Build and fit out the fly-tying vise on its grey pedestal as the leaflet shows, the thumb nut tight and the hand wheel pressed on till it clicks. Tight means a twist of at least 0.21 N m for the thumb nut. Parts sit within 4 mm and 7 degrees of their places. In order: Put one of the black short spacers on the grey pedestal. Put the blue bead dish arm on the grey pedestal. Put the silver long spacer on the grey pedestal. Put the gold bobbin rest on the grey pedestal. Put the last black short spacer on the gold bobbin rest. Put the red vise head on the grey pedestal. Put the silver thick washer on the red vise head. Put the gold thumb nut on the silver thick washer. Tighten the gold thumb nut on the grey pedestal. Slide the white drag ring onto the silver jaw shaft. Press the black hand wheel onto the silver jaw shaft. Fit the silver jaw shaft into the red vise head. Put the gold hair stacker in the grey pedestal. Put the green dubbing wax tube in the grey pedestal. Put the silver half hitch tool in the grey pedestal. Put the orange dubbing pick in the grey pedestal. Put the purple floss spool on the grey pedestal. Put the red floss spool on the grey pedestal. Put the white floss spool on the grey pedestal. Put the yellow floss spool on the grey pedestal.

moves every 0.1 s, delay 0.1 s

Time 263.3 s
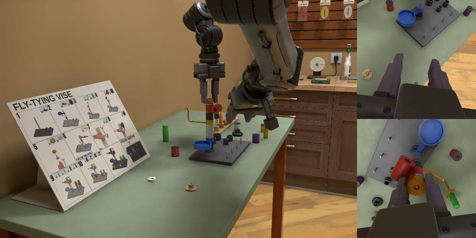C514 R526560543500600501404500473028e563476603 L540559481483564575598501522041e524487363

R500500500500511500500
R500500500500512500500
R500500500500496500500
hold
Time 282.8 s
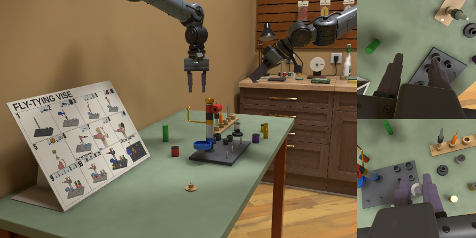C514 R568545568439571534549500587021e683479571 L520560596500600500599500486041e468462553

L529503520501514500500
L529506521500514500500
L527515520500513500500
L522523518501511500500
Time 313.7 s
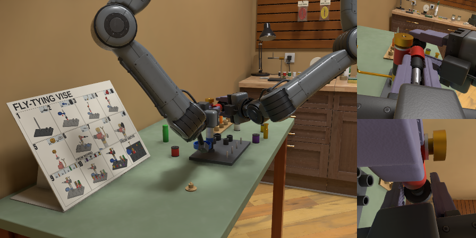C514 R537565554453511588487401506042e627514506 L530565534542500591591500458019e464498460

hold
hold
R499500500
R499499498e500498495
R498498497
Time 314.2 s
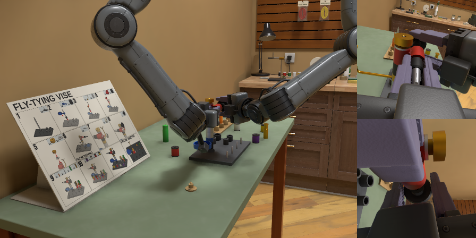C514 R537565554453511588487401506042e627514505 L530565534542500591591500458019e464498460

R498499497e499498492
R499500498
R499500497
R499500497
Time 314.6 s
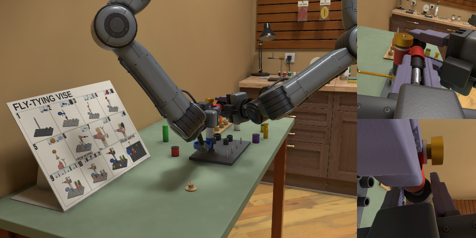C514 R536565553453511588488401506042e627513502 L530565534542500591591500458019e464498460

R499501498
R500501498
R499500498
hold
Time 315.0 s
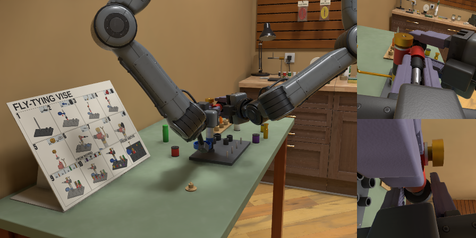C514 R536565552453511588487401506042e626513501 L530565534543500591591500457019e464498460

R499500498
R499500498
R499500498
R499500498
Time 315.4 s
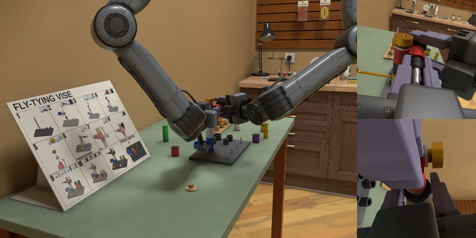C514 R535565551453511588487401506042e625513500 L530565534543500591591500457019e464498461

hold
R499499499
R500499498
R499500498
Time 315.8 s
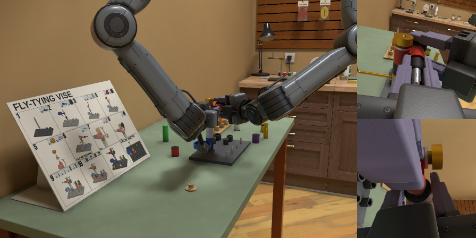C514 R535565550453511588487401506042e625512500 L530565534543500591591500457019e464498460

hold
R499500498
hold
hold
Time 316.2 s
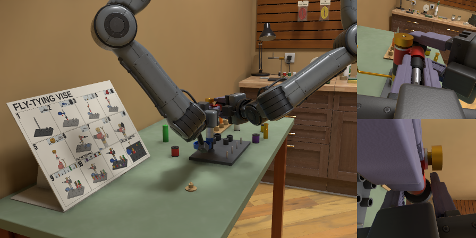C514 R535565550454511588487401506042e624512500 L530565534542500591591500458019e464498460

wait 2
R500500498
R499500498
R499500497 L501500502
R498500497
hold
L502499503
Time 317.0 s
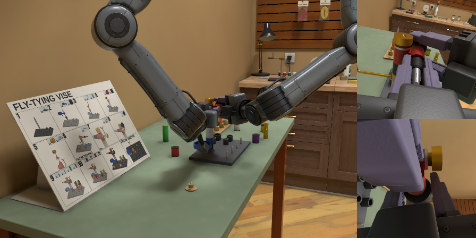C514 R534565549454511588487401506042e624512499 L530565534542500591591500458019e464498460

hold
hold
R498500496
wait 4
R499500497 L501499503
R499500498 L501499502
L500500501
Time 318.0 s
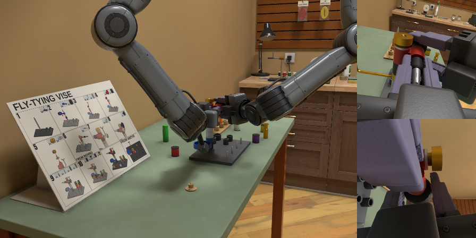C514 R534565549454511588488401506042e624512499 L529565534542500591591500458019e464498460

R500500499 L500500500
R500500500
R500500501 L499500499
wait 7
R500500501500500500515
R500500501500500500513
hold
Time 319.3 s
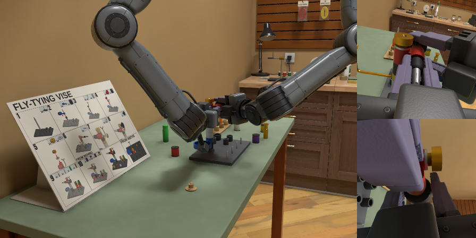C514 R534565549454511588487401506042e624512499 L529565534542500591591500458019e464498460

hold
hold
hold
hold
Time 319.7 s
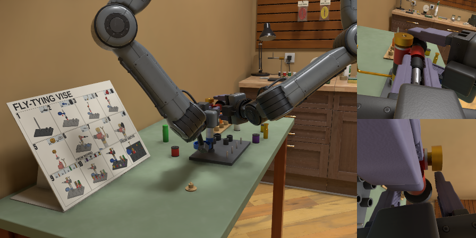C514 R534565550454511588487401506055e624512500 L529565534543500591591500457019e464498460

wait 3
R510498497
R521497495e524498494
R533499495497500500500
R537501499494501501500e541494496
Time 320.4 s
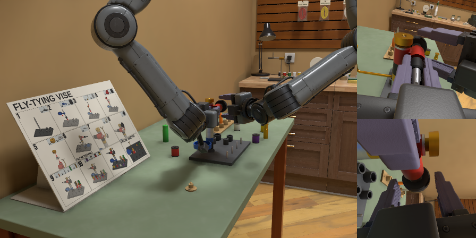C514 R541564548454512588487401507055e629512499 L529565534543500591591500457019e464498460

R532504506490501503500
R524506511487501504500
R519506514486502504500
R518507513485502503500
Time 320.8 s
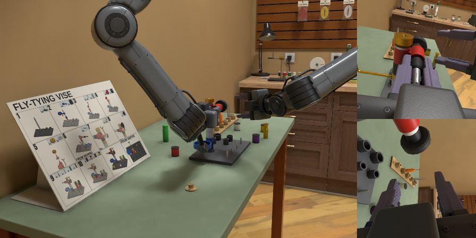C514 R554566552454525585491403524055e646510499 L529565534543500591591500457019e464498460

R518508512484501503500
R519508512484501504500
R518507513485502504500
R517506513485502504500
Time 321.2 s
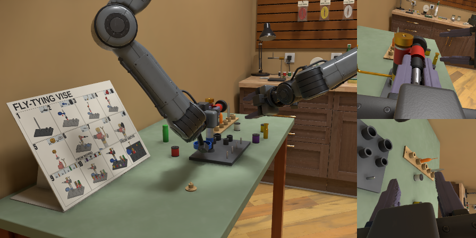C514 R562570558455542578497411546055e658507504 L529565534542500591591500458019e464498460

R517507513485501504500
R517507513485501503500
R517506513485502503500
R517506512485502504500
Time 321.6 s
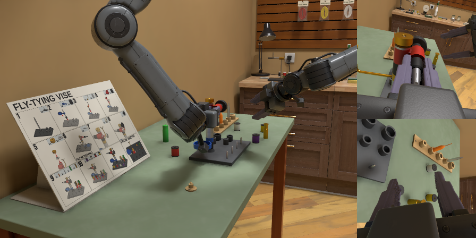C514 R570573564454557568503425566055e668504510 L529565534542500591591500458019e464498460

R517508512485501504500
R516509513485501504500
R515509512484501503500
R515509511484501503500
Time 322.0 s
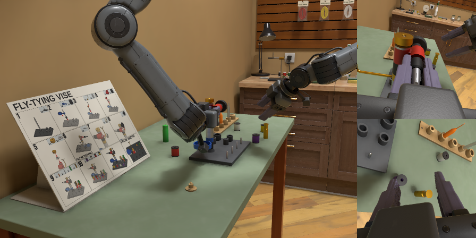C514 R577576569452569554508442581055e678499519 L529565534542500591591500458019e464498460

R515509512485502504500
R515511512485502504500
R515510513485501504500
R515509513484501504500
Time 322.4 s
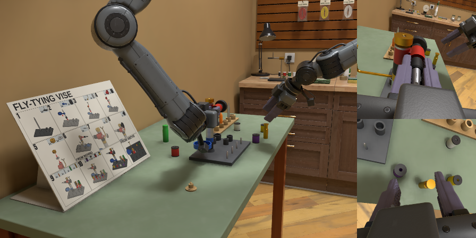C514 R584581575449577539513463592055e685494529 L529565534543500591591500457019e464498460

R515509513484501503500
R514509512484501503500
R513510512484501504500
R511512512485502504500
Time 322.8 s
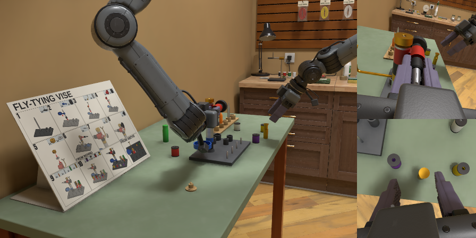C514 R590585581446582520516486598055e688490539 L529565534543500591591500457019e464498460

R502518510490501502500
R492524507495500501500
R488523503
R491517501499500500500
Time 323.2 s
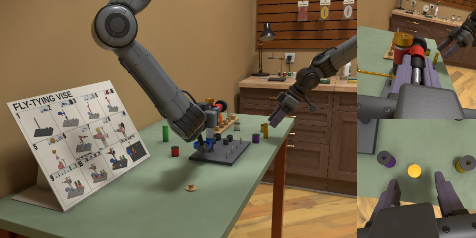C514 R590593585444582511518500598055e683493544 L529565534543500590590500457019e464498460

R495510500
R497506500
hold
R499502500
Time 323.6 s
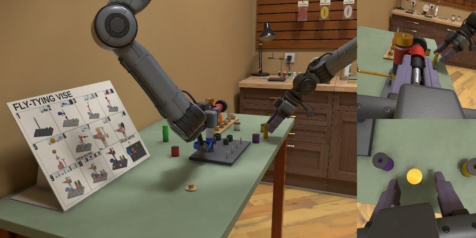C514 R588597585444582510518500598055e679497544 L529565534543500591591500457019e464498460

hold
hold
hold
R498502499500500500477
R496503499
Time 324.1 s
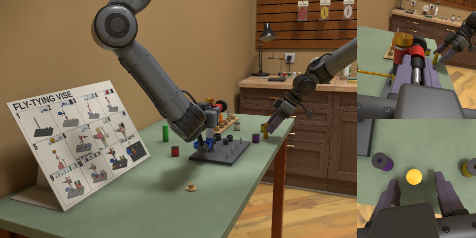C514 R588598585444582510518500598055e679497544 L529565534542500591591500458019e464498460

R495504500
R497504501
R499503500
R499502499
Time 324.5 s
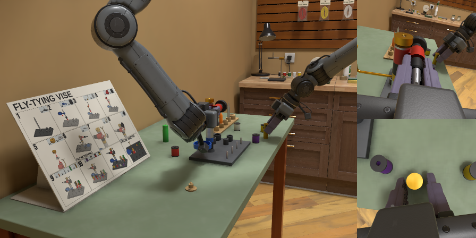C514 R586599585444582510518500598032e677499544 L529565534543500591591500457019e464498460

hold
hold
hold
R500500500500500500494
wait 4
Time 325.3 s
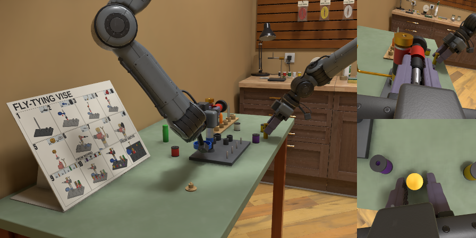C514 R586600585444582510518500598032e676499544 L529565534543500591591500457019e464498460

R500500499500500500494
hold
R499500500500500500494
R499500500
